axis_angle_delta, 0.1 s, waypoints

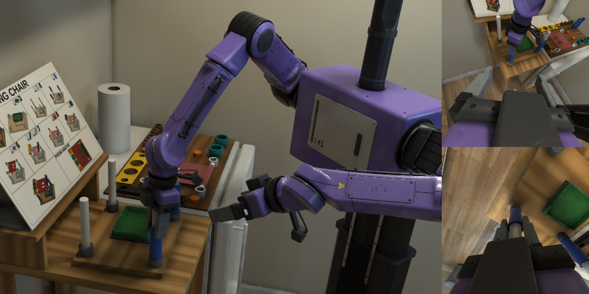R 539 -157 979, 9 0 -100, -1 -100 0, 32. L 474 46 1139, 20 -79 -57, -97 -24 0, 94. Base. Camera 1059 785 1735, -53 -72 -44, -82 56 7

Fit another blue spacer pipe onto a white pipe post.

right position: 0.0 0.0 0.1; rotation: -0.25 -0.97 0.06 0.1; gripper: 5.0
left position: -0.1 0.0 0.0; rotation: -0.48 -0.21 0.85 0.4
base: 0.0 0.0 0.0
